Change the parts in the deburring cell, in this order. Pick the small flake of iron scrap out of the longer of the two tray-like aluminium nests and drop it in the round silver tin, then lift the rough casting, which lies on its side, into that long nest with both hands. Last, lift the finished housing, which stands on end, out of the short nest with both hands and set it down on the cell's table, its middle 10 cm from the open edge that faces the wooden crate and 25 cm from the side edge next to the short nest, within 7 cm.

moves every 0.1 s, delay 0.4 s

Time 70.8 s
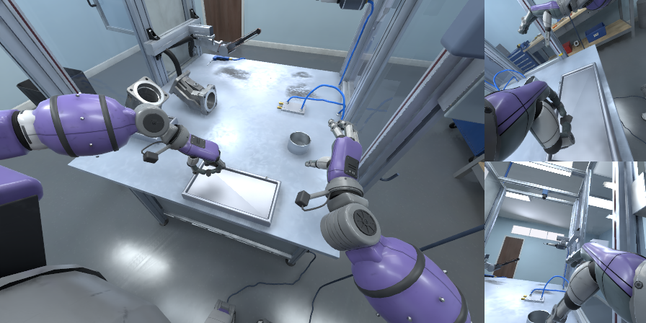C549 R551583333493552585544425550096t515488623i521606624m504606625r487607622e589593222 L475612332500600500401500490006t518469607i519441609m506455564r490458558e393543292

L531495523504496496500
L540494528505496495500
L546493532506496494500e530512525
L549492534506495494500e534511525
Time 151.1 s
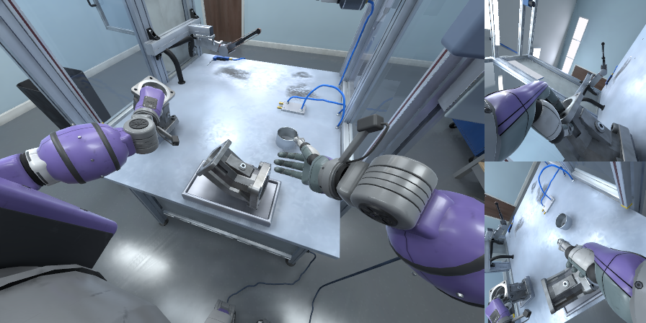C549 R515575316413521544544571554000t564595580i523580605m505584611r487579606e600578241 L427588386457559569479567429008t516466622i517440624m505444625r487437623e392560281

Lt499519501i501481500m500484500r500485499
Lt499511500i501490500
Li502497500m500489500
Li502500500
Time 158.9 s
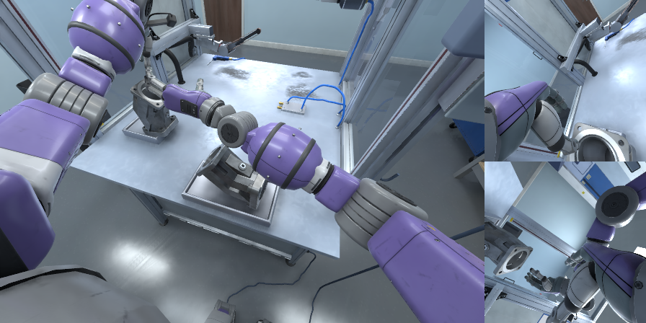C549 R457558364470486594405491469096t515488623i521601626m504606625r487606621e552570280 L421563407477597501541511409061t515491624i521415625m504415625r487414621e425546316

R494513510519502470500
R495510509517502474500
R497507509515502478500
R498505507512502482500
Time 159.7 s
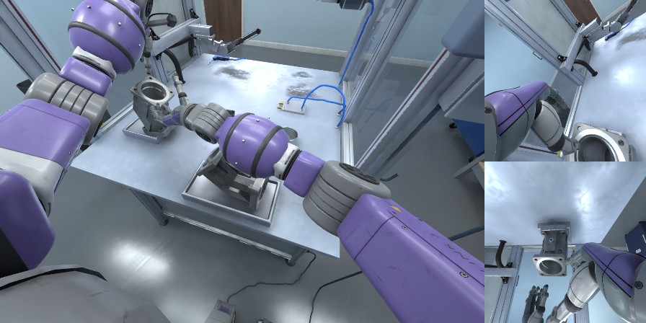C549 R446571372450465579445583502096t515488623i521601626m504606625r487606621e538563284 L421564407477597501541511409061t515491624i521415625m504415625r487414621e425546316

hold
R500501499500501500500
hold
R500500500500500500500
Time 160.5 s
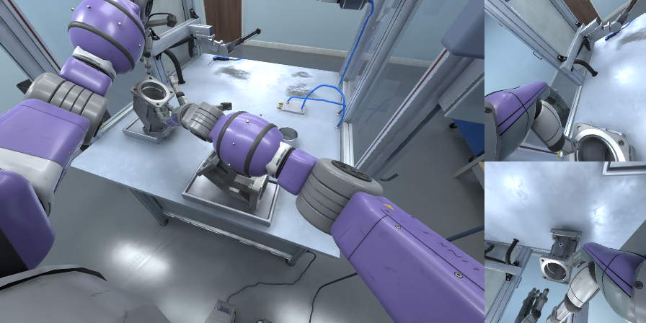C549 R446572374446466577459591512096t515488623i521602626m504606625r487606621e535562284 L421564407477597501541511409061t515491624i521415625m504415625r487414621e425546316

Re507514508 L500500500e495511506
R500495501e507513509 Le495510506
R500498500501500500500e507517510 Le496512507
Re506518511 Le496513508
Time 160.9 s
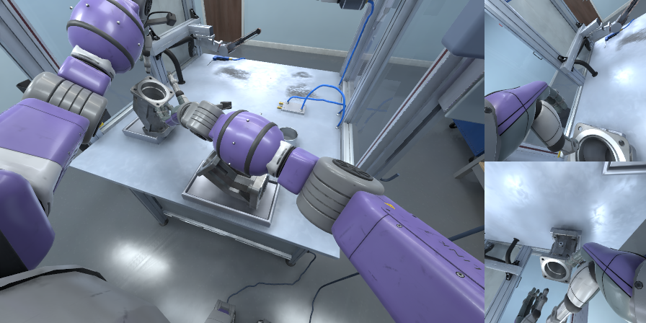C549 R445571373446466577459591511096t515488623i521602626m504606625r487606621e536561284 L421562407477597501541511409061t515491624i521415625m504415625r487414621e424546316

Re505519511 Le497514509
Re505521512 Le499516510
Re504521513 Le500516511
Re503520513 Le500516511
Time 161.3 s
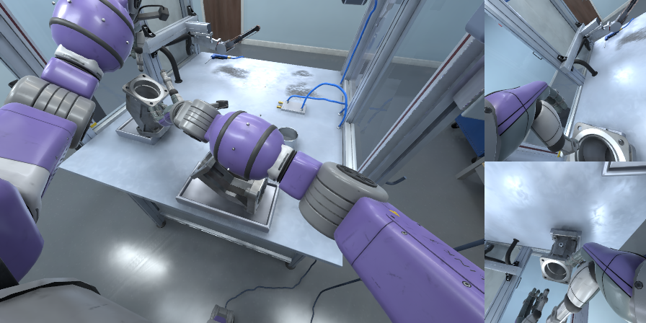C549 R443566367445466577459591511096t515488623i521602625m504606625r487606621e537563282 L419558401477597501541511409061t515491624i521415625m504415625r487414621e421546313

R500498500e502519512 Le501514510
Re501518511 Le503514510
Re500516510 L500500500e504513509
Re499515509 Le504512509
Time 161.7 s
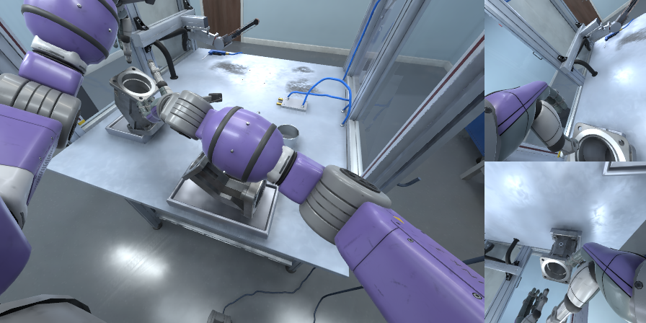C549 R441557360445466577459591512096t515488623i521602625m504606625r487606621e537562281 L417549394477597501541511409061t515491624i521415625m504415625r487414621e418543310

Re499515509 Le504511508
R500501500e498515509 Le505510508
Re498513508 L500500500e505509508
Re498512507 Le505509507
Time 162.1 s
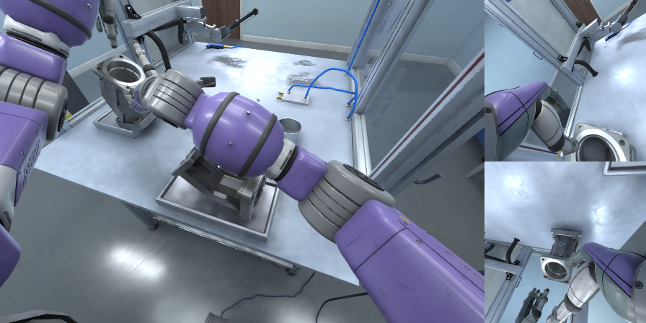C549 R439546355445465576459591512096t515488623i521602625m504606625r487606621e535559281 L415538389477597501541511409061t515491624i521415625m504415625r487414621e417538310

Re498510506 Le504507506
Re498508505 L500501500e504506504
Re498507504 Le503505503
R500502501
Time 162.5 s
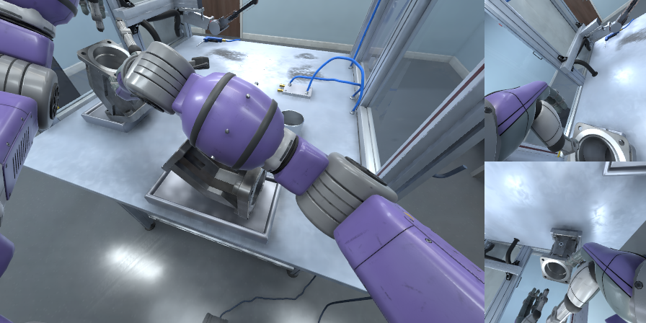C549 R438535352445466576459591512096t515488623i521602625m504606625r487606621e533555281 L414526385477597501541511409061t515491624i521415625m504415625r487414621e418532310

Re499504502 Le502503502
R500501500 L500501500
R500502500499500500500
R500500500
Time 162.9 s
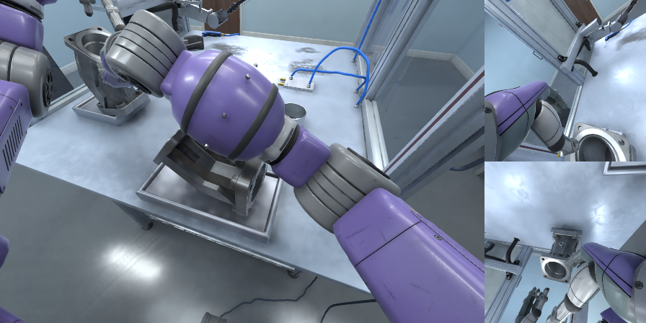C549 R438529350445465576459591512096t515488623i521602625m504606625r487606621e532551281 L413520384477597501541511409061t515491624i521415625m504415625r487414621e419528310

hold
hold
hold
hold
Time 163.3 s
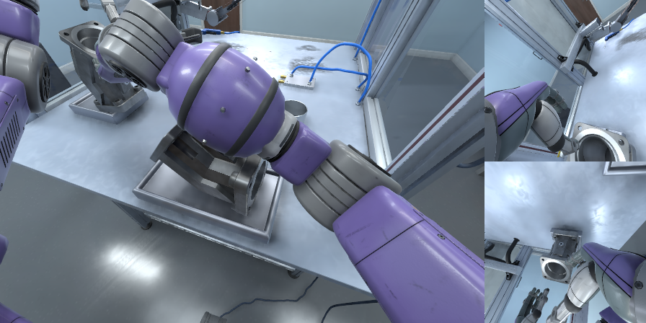C549 R437527350445466576459591511096t515488623i521602625m504606625r487606621e532550281 L413518383477597501541511409061t515491624i521415625m504415625r487414621e419527310

hold
R500500500
Re509486506
Re517472510
Re517465510
Re515464507
Re511464505
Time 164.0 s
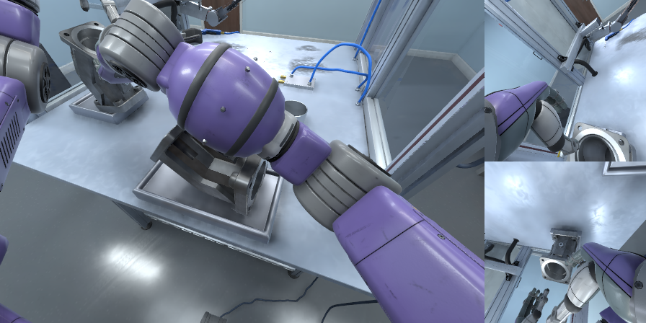C549 R437527350445466577459591511096t515488623i521602625m504606625r487606621e532550281 L413519383477597501541511409061t515491624i521415625m504415625r487414621e419527310

Re508463503
Re506462501
Re502473500
hold
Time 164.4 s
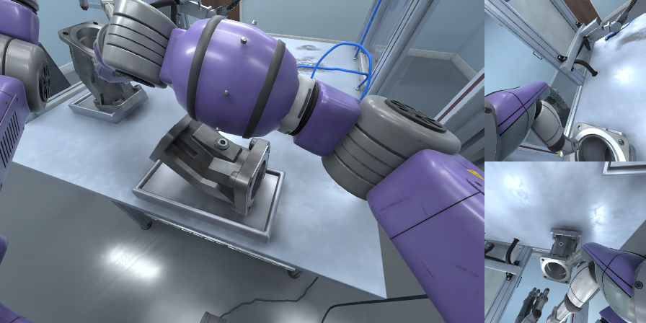C549 R437527350446466577459591512096t515488623i521603625m504606625r487606621e538537285 L413518383477597501541511409061t515491624i521415625m504415625r487414621e419526310

hold
hold
Ri500503499
hold
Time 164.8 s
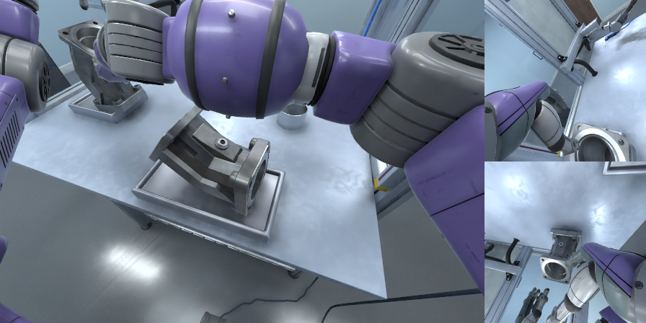C549 R437526350446466577459591512096t515488623i521603625m504606625r487606621e541523286 L413518383477597501541511409061t515491624i521415625m504415625r487414621e419526310

hold
hold
hold
hold
hold
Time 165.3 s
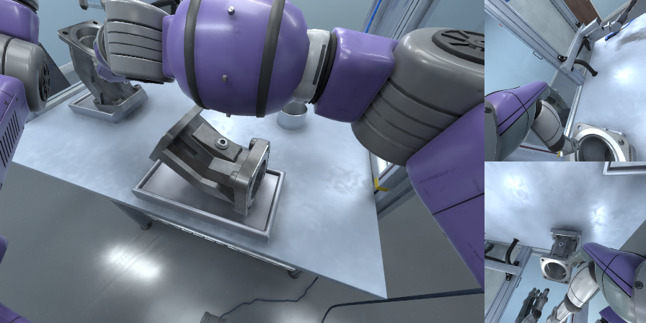C549 R437526350445466577459591511096t515488623i521605625m504606625r487606621e541522286 L413518383477597501541511409061t515491624i521415625m504415625r487414621e419526310

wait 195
R500502501 L499503500
R501504503500499500500 L499507501499500499500
R500506506500497499500 L498512501499500498500
R500508509500496498500e499496500 L499516501499500497500
R500509509500496498500e499496500 L498519501499500496500
R501510508500497498500e499497500 L497519501499500497500
R501510509500497498500e498498500 L498516500499501498500
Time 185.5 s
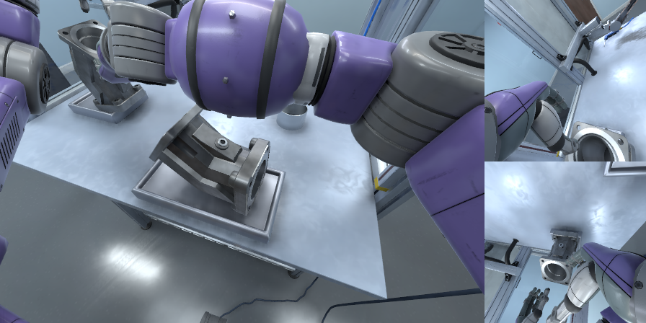C549 R438528351445466576459591511096t515488623i521605625m504606625r487606621e541523286 L413520383478597500541510409061t515491624i521415625m504415625r487414621e419527310

R501510508501496498500e500502500 L498512500
R501510508500496498500e500505500 L498511500499500499500
R501510508500497498500e498502500 L499510500m500501500r500501500
R500509507500498499500e497502500 L499508500
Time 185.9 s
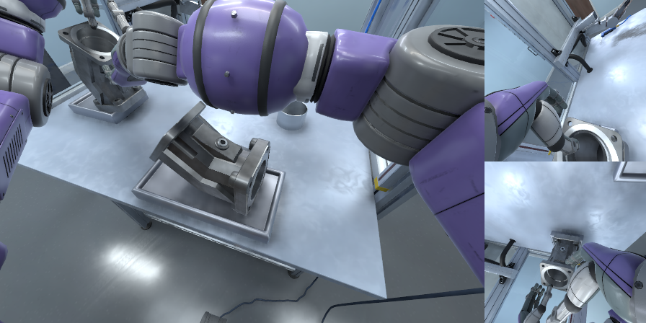C549 R437532354440468573462592509096t515488623i521605625m504606625r487606621e541522286 L412528384482598499541507409061t515491624i521415625m504415625r487414621e417532309

R500509506500498499500e497502500 L499508500
R500507505500498499500e498503500 L499506500
R500503503e499503500 L499504500
R500502502e499502500
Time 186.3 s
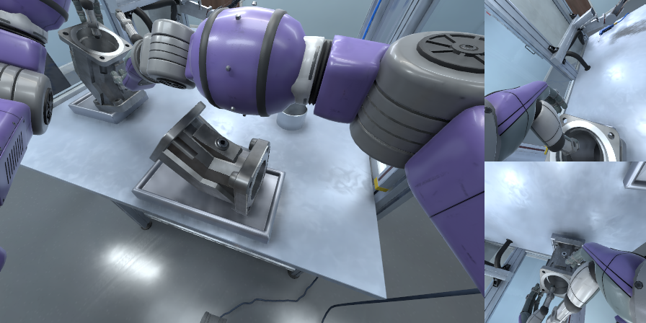C549 R438537358435469569464593508096t515488623i521605625m504606625r487606621e540523286 L411533384483599498541505409061t515491624i521415625m504415625r487415621e415535308

hold
hold
Lt500496500i500504500m500503500r500503500
Lt500494500i500506500m500505500r500505500
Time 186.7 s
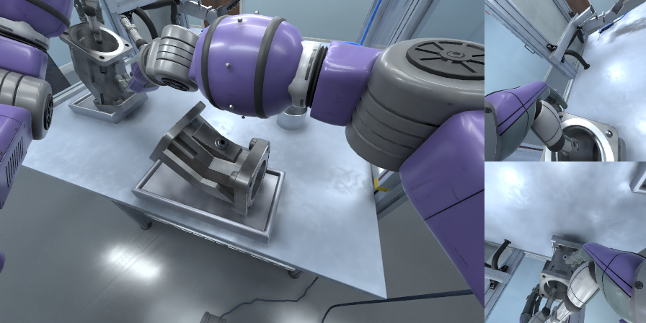C549 R438538359434469568464593507096t515488623i521605625m504606625r487606621e540524286 L411535384483599498541505409061t515491624i521415625m504416625r487415621e414536307

Lr500505500
Lt500495500i500505500m500505500r500505500
Lt500496500i500505500m500504500r500505500
Lt500496500m500504500r500505500
Lt500496500i500504500m500504500r500505500
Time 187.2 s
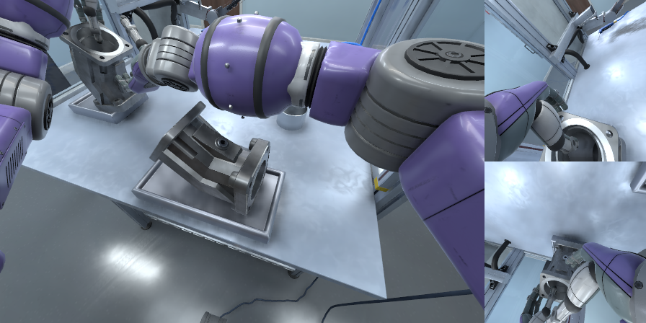C549 R438539360434469568464593507096t515488623i521605625m504606625r487606621e539524286 L411535384483599498541505409053t515488624i521419625m504419625r487418621e414536307

Lt500496500i500504500m499504500r500505500
Lm499504500r500505500
Lt500497500i500503500m500504500r500505500
Lt500497500i500503500m500504500r500505500
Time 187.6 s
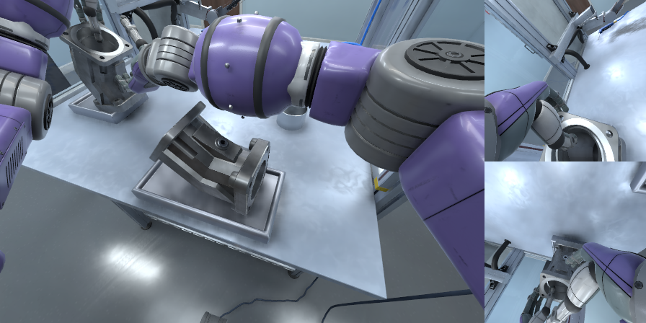C549 R438539360434469568464593507096t515488623i521605625m504606625r487606621e539524286 L411535384483599498541505409043t515483624i521425625m505424625r487424621e414536307

Lt500496500m500504500r500505500
Li500503500m500504500r500505500
Lt500496500i500503500m500504500r500505500
Lt500496500m500504500r500505500
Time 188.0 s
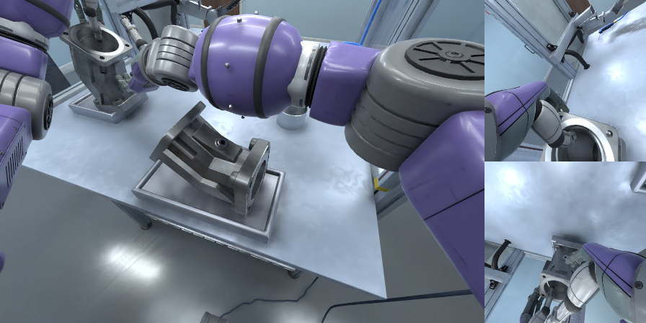C549 R438539360434469568464593507096t515488623i521605625m504606625r487606621e539524286 L411535384483599498541505409035t515479624i521429625m504429625r487430621e414536307

Lt500496500i500503500m500504500r500505500
Lt500496500m500504500r500505500
Lt500496500i500503500m500504500r500505500
Lt500496500i500503500m500504500r500505500
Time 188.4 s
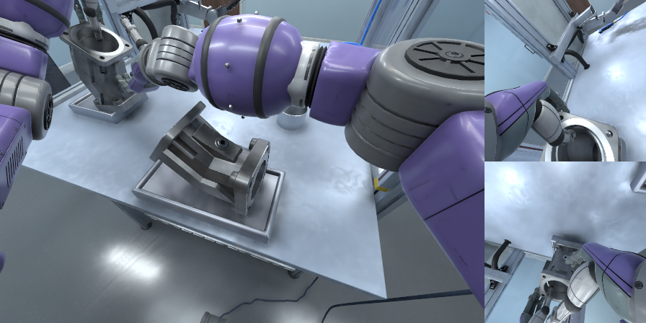C549 R438539360434469568464593507096t515488623i521605625m504606625r487606621e539524286 L411535384483599498541505409027t515475624i521432625m504434625r487437621e414536307

Lt500501500m500502500r500505500
Li500503501m500499500r500499500
Li500503501r500499500
Li500504500
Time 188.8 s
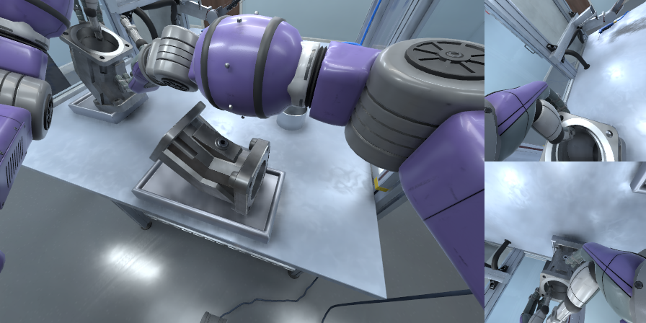C549 R438539360434469568464593507096t515488623i521605625m504606625r487606621e539524286 L411535384483599498541505409018t515471624i521436625m504438625r487443622e414536307

Li500506500
hold
Lt501485496i499508497m500504498r500503499
Lt502474491i499514494m500507497r501504498
Lt503469488i499517492m501509497r501505498
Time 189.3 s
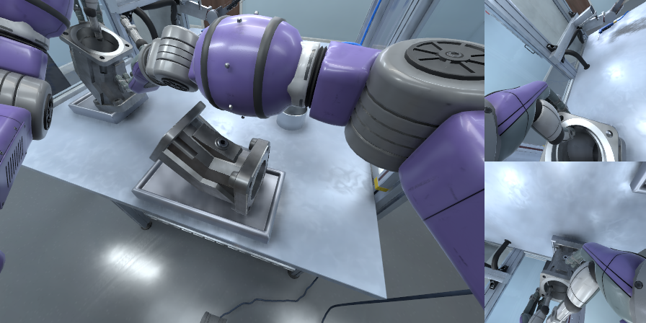C549 R438539360434469568464593507096t515488623i521605625m504606625r487606621e539524286 L411535384483599498541505409018t515472624i521440626m504437625r487442622e414536307

Lt504468486i499517492m501509497r501505498
Lt504466485i499518492
Lt504465483i498519491m500510495r501506498
R500500500500499500500 L501499499
Re501505500 L503499499501500501500
R499500500 L505498497501499503500
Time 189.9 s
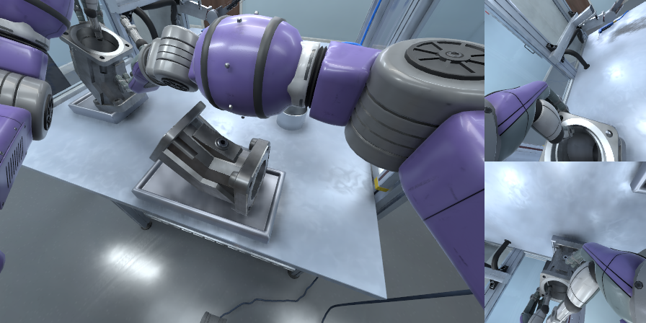C549 R438539360434469568464593507096t515488623i521605625m504606625r487606621e539524286 L411535384483599498541505409012t515469624i522443625m504439625r488443621e414537307

R498500500501500501500 L508498496502499504500
R497499500e496507500 L511498495502499505500t507466484r501509496
R498499501501499501500e497506500 L512498495502499505500
R498500501501499501500e497503500 L511499495503499505500
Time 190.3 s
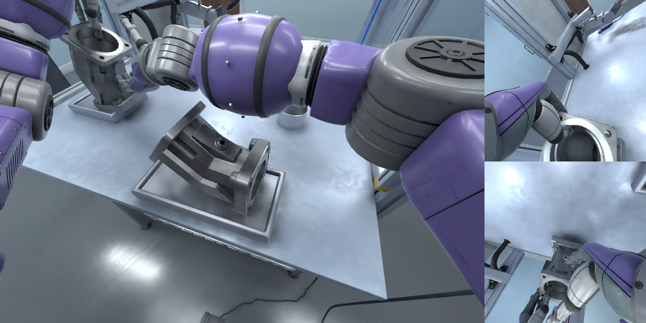C549 R437539360433469568464593507096t515488623i521605625m504606625r487606621e539524285 L412535384482598498540506409012t513468623i518443624m504440624r487442622e414537307

R498500501 L510499495503499505500
R497499501501500501500 L508499496502499504500
R497498501 L506499497501499503500
R497497501 L503498498501499502500
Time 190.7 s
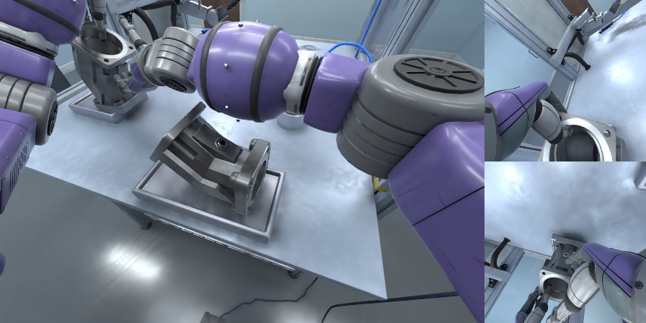C549 R436539360433468567463593507096t515488623i521605625m504606625r487606621e538527285 L415535383474597500540511409012t513468623i517443624m504439624r487442622e415539307

R497495501
R498496501 L500498499
R498496500
R499497500
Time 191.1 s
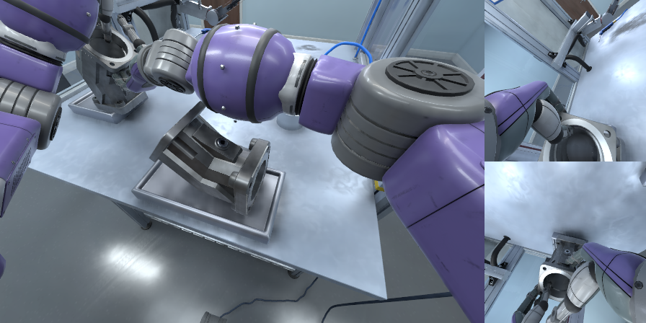C549 R435538361433466566462592508096t515488623i521605625m504606625r487606621e537527285 L418536382468595503538516409012t513468623i517443624m504439624r487442622e415540307

Rm499499501
hold
hold
Rm499498501
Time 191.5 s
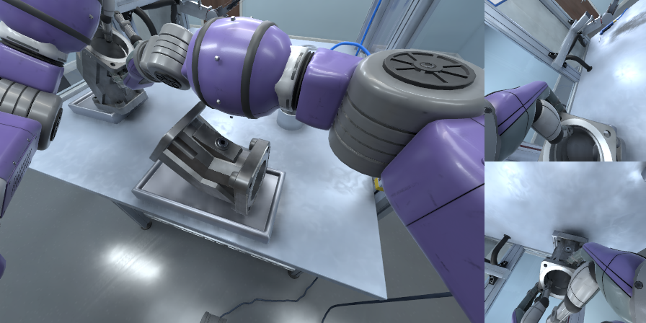C549 R434537361433467566462592508096t515488623i521605624m505607624r487606621e535525285 L418536382467594503538516409012t513468623i517443624m504439624r487442622e415540306

hold
Rm499497501
hold
R499497500 L501497499
R499496500m499497501 L501496499499499499500
R499494500m499496501 L501494499
R499493499501499502500 L502493498499499499500t508466484m500510496
R500492499m500494501 L503491498499499499500
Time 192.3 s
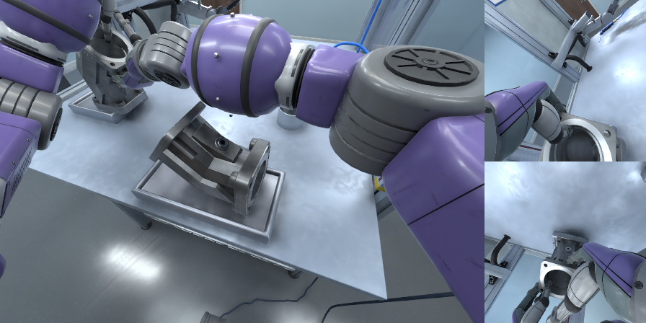C549 R434537361433467566463592508096t515488623i521605624m504608625r487606621e535525285 L418536382467594503538516409012t513468623i517443624m504439624r487442622e415540307

R500491499 L504489498498499499500
R500490498502500502500m500492502 L503488498499499499500
R500489498m500491502r501499501 L503487498500499498500t506465483m501510496r501506498
R501488498i499497501m500490502 L503486497500499496500
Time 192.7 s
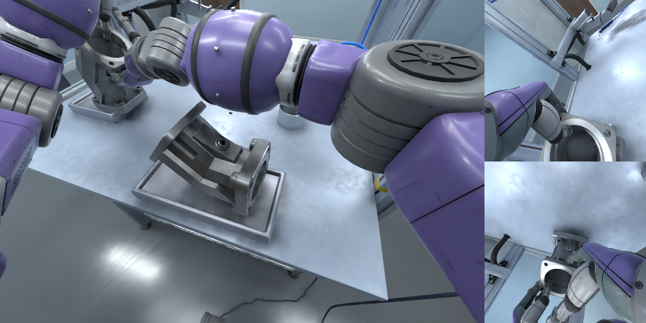C550 R434536361432467566462592508096t515488623i521606624m503610625r487607621e536524285 L418535381468595500539513409012t513468623i517442624m504439624r487442622e416539307

R501488498502500503500m501488502r500497502 L503485497500499495500
R502489499i498494502m501487502r500494502 L504484497500498496500
R503490500m501486502
Ri498494502m501485502r501493502 L505485496
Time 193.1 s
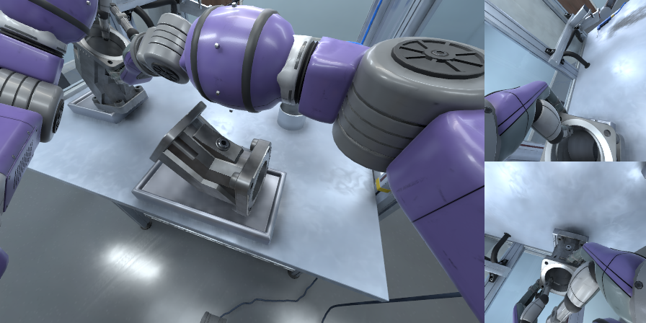C550 R434534361432467566462592508096t515488623i522609623m503612624r487610620e536524284 L417535381470595497540509409013t513468623i517442624m503439625r487442622e417538307

R502491499i499494502 L505485496502499499500
Rm501485503r501494501
Ri499495502m501485503r501494501
Rr501494501
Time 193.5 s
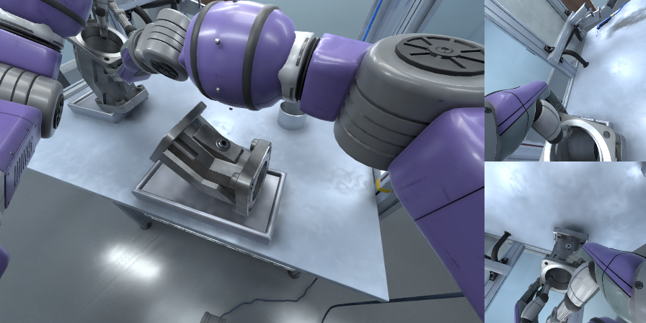C550 R434533360432466565462592508096t515488623i521608623m503610624r487609621e537523284 L417534381474596495541506409013t512468623i517442625m504438625r487441623e418536308

Ri498495501m502485502
Rm502484503
hold
Ri499495502
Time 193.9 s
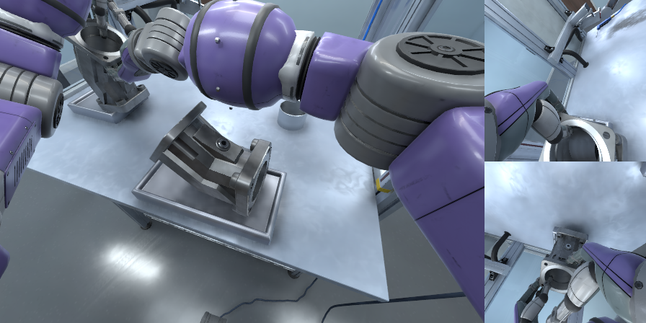C550 R434533360432466565462592508096t515488623i521606624m503608625r488607621e537523284 L417534382475597495541506409013t512468623i517442625m504438625r487441623e418536308

Rm502483503
hold
R502490501 L505485496501499499500
R502489501m501483502r500495501 L504484496501499498500
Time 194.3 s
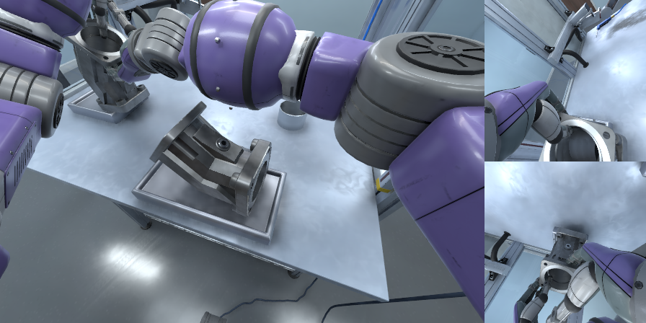C550 R434533360432467565462592508096t515488623i521606624m504608625r488607621e537523284 L417534382475597495541506409013t512468623i517442625m504438625r487441623e418536308

R502487501503501503500 L504482495501499497500
R502485500m501482502r499495502 L503480495501499496500
R503483500504500503500m502482502 L503478495501498496500
R503482500i500495502 L504477495501498496500
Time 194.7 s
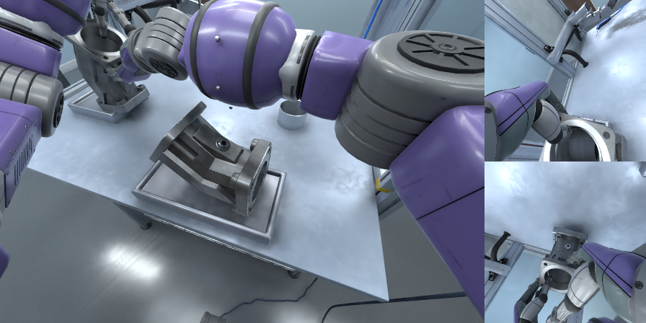C550 R434533360432467565462592508096t515488623i521606624m504608625r488607621e537522284 L417534382476597494541505409013t512468623i517442625m504438625r487441623e418536308

R504483500503501504500m502481502r500493502 L505476495501499496500
R503482499503501504500 L505476495501499496500
R502482499r500492502 L504475495501498496500
R501482499504500504500m501480501 L504465495502498496500
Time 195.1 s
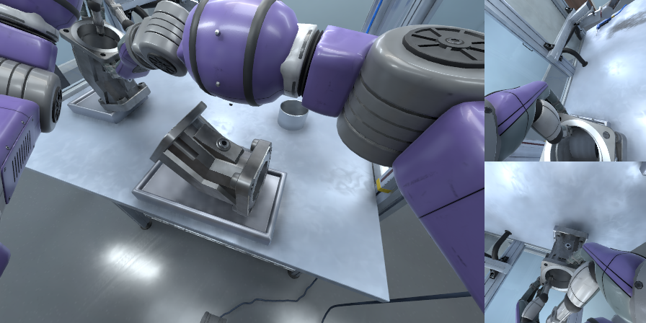C550 R434531360432466565462592509096t515488623i521606624m504608625r487609621e537522284 L416533381482598492543501410013t512468623i517441625m504437626r487441623e419534308

R501483499504500505500r499491502 L504465495
R501484498 L504469496503499499500
R500486497503500505500 L504473496503499499500
R499486497i499500500r498491502 L503473495503498500500
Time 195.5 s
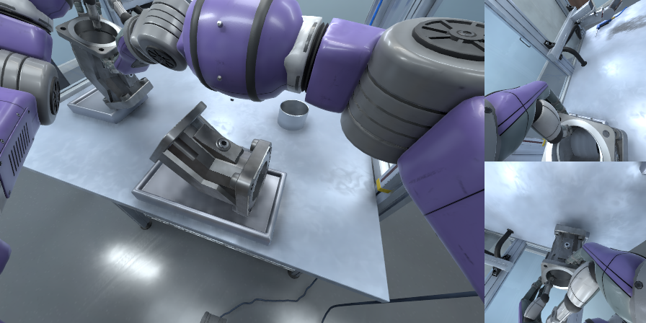C550 R435528360432466565462592509096t515488623i521605624m504608625r488609621e538520284 L415530381488599490544497410014t512468623i517440625m504437626r487441623e420532309

R499485496503500504500m499483502 L503471494504498500500
R500484495503500505500i500501499m499484502 L504471495
R499484495503499505500i501503499 L504469495504499500500
R499485495503499505500m499485503r498490503 L504469495
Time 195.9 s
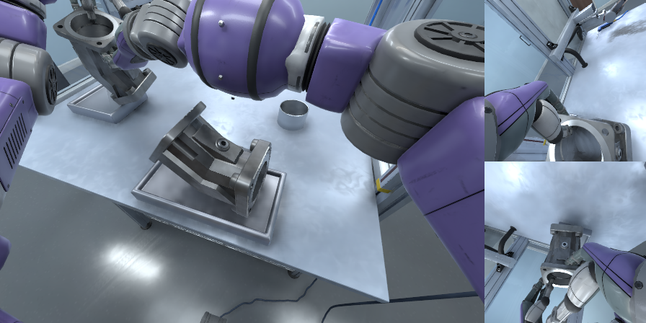C550 R435526360433463564461591512096t515488623i521602625m506605625r489608621e538521284 L415526381490599490545496411015t512468623i517438626m504437626r487442623e421528309

R498485496m498485502r497490503 L503468495504498500500
R499486495i500503499m498486502 L504470495
R499487495502499504500r497490502 L505472495504499500500
Rm498487502 L505474495
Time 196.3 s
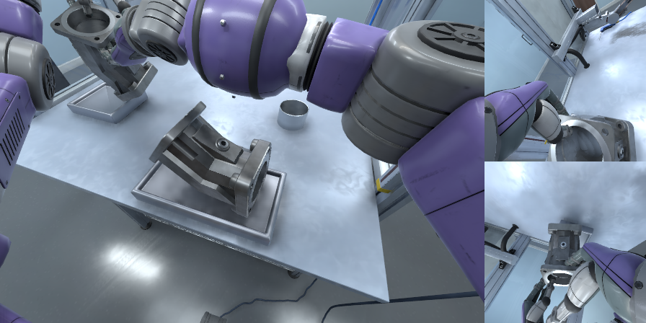C550 R435524360433461563460591514096t515488623i521602625m506604625r488608621e538521284 L414524380491599491546496411015t512468623i517438626m504437626r487442622e421526309

Rm498488502r498490502
hold
Rm499489502
Rm499490502
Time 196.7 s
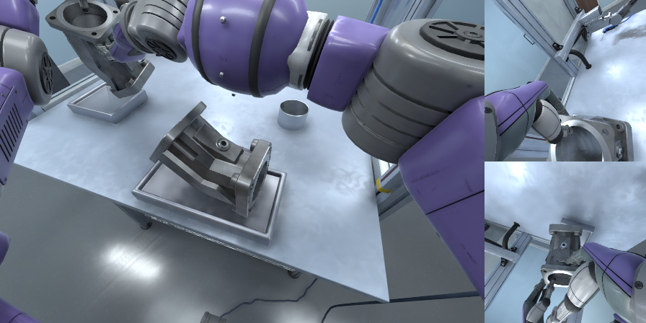C550 R435522360433460563459590515096t515488623i521605624m505604626r487607621e538521284 L414521380492599491547496412015t513468624i517438626m503437626r487442622e421524310

hold
Rm499491502
Rr499490503
Rm499492501
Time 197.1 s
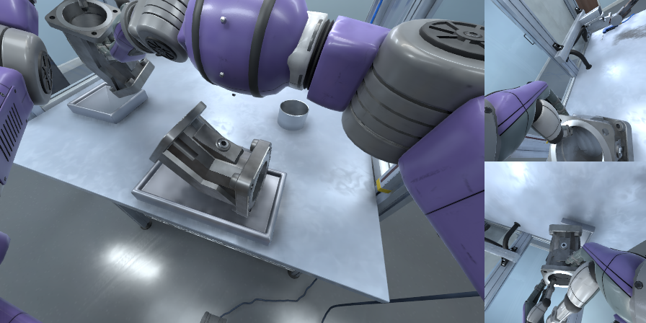C550 R435522360433460563459590515096t515488623i521606624m504604626r487607621e538521284 L414521380492599492547496412015t513468624i517438626m503437626r487442622e421524310

Rr499489503
Rm498492501
Rm498493501
hold
Rr499488503
Rm498494501
hold
Rr499487503
Rm498495502
Rr500487503
hold
Rr500486503
Rm498495501
Rm498496501
hold
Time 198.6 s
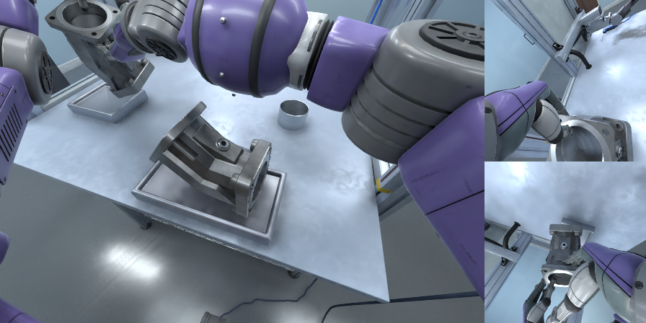C550 R435522360433459563459590515096t515488623i521606624m504605626r487608621e538521284 L414521380492599491547496412016t513468624i517438626m503437626r487442622e421524309

Rr499485503
hold
Rm498497501
hold
hold
Rm499498501r499484502
hold
hold
Rr499484503
Rm498499501
R499490494501499504500
Rr499483504
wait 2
Rr499482504
Rm499499501
